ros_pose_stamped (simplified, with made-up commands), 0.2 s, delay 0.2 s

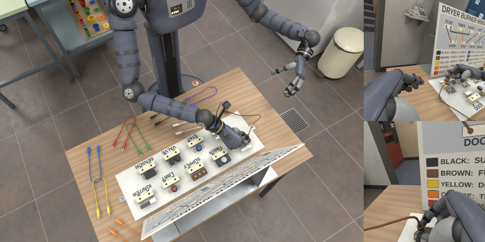R 648 -1 44, 12 71 -70, 99 -9 8, 0, tips 17 36 124, 17 56 125, 7 45 63, -11 43 56, -22 42 51. L 538 236 140, -15 -79 -59, -96 25 -9, 96, tips 15 12 123, 21 -106 124, 4 -106 125, -13 -107 122, -28 -104 102. Camera 941 -442 1131, -42 20 -89, 51 86 -4
right_pose: {position: {x: 0.6477, y: -0.0012, z: 0.0443}, orientation: {x: -0.667, y: -0.635, z: -0.312, w: 0.234}}
right_gripper: {position: 0.0003}
right_thumb: {thumb_x: 0.0165, thumb_y: 0.0356, thumb_z: 0.1240}
right_index: {index_x: 0.0166, index_y: 0.0565, index_z: 0.1250}
right_middle: {middle_x: 0.0068, middle_y: 0.0452, middle_z: 0.0631}
right_ring: {ring_x: -0.0105, ring_y: 0.0431, ring_z: 0.0559}
right_little: {little_x: -0.0217, little_y: 0.0416, little_z: 0.0509}
left_pose: {position: {x: 0.5380, y: 0.2358, z: 0.1402}, orientation: {x: 0.528, y: -0.718, z: 0.307, w: 0.333}}
left_gripper: {position: 0.0960}
left_thumb: {thumb_x: 0.0150, thumb_y: 0.0120, thumb_z: 0.1231}
left_index: {index_x: 0.0211, index_y: -0.1057, index_z: 0.1242}
left_middle: {middle_x: 0.0040, middle_y: -0.1062, middle_z: 0.1253}
left_ring: {ring_x: -0.0125, ring_y: -0.1069, ring_z: 0.1215}
left_little: {little_x: -0.0281, little_y: -0.1044, little_z: 0.1022}

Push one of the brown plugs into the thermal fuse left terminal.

right_pose: {position: {x: 0.6478, y: -0.0019, z: 0.0426}, orientation: {x: -0.669, y: -0.634, z: -0.308, w: 0.234}}
right_gripper: {position: 0.0004}
right_thumb: {thumb_x: 0.0161, thumb_y: 0.0512, thumb_z: 0.1184}
right_index: {index_x: 0.0191, index_y: 0.0399, index_z: 0.1181}
right_middle: {middle_x: 0.0067, middle_y: 0.0448, middle_z: 0.0636}
right_ring: {ring_x: -0.0102, ring_y: 0.0432, ring_z: 0.0562}
right_little: {little_x: -0.0209, little_y: 0.0416, little_z: 0.0519}
left_pose: {position: {x: 0.5389, y: 0.2359, z: 0.1396}, orientation: {x: 0.529, y: -0.718, z: 0.307, w: 0.333}}
